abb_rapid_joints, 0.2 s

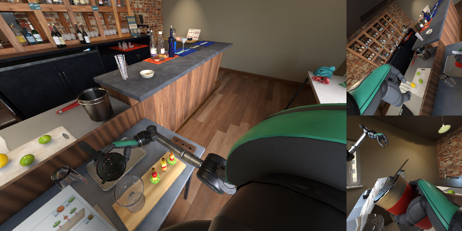R joints 23 12 -20 67 111 -82 -53, 415 5 184, -46 77 -43, 48 63 61, 75, tips 15 6 125, 20 98 125, 4 94 126, -13 93 122, -28 93 108. L joints 84 108 -41 125 109 -69 1, 344 357 566, 33 3 -94, -88 38 -29, 14, tips 15 -26 124, 15 -67 125, 7 -43 74, -10 -40 66, -22 -39 60. Torso joints 459. Base. Head -36 39. Camera 70 -50 648, 63 -45 -64, -59 -81 0
T_ROB_R: MoveAbsJ [22.9,12.3,-20.0,66.7,110.5,-81.9,-53.4], vmax, fine, tool0;
T_ROB_R: g_MoveTo 74.8;
T_ROB_R: Set_thumb [15.3,5.9,124.6];
T_ROB_R: Set_index [20.3,97.7,125.2];
T_ROB_R: Set_middle [3.7,93.6,125.9];
T_ROB_R: Set_ring [-12.5,93.2,122.3];
T_ROB_R: Set_little [-28.0,92.5,108.1];
T_ROB_L: MoveAbsJ [83.6,107.8,-41.0,125.4,108.8,-68.6,0.7], vmax, fine, tool0;
T_ROB_L: g_MoveTo 13.5;
T_ROB_L: Set_thumb [15.1,-26.5,123.8];
T_ROB_L: Set_index [15.4,-66.9,125.0];
T_ROB_L: Set_middle [6.6,-43.2,74.3];
T_ROB_L: Set_ring [-9.6,-40.3,65.7];
T_ROB_L: Set_little [-21.6,-39.4,59.6];
Set_torso [458.9];
Set_base [0.0,0.0,0.0];
Set_head [-35.9,39.4];

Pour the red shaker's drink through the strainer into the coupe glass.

T_ROB_R: MoveAbsJ [22.8,12.4,-19.9,67.0,110.5,-81.9,-53.4], vmax, fine, tool0;
T_ROB_R: g_MoveTo 59.8;
T_ROB_R: Set_thumb [16.5,41.9,118.6];
T_ROB_R: Set_index [21.3,85.7,126.5];
T_ROB_R: Set_middle [4.9,79.5,125.4];
T_ROB_R: Set_ring [-12.3,88.5,122.5];
T_ROB_R: Set_little [-28.0,92.5,108.4];
T_ROB_L: MoveAbsJ [84.8,112.5,-40.8,122.7,109.4,-70.4,-2.4], vmax, fine, tool0;
T_ROB_L: Set_index [15.3,-66.8,125.0];
T_ROB_L: Set_middle [6.6,-43.1,74.3];
T_ROB_L: Set_little [-21.4,-39.2,58.9];
Set_head [-35.8,39.4];
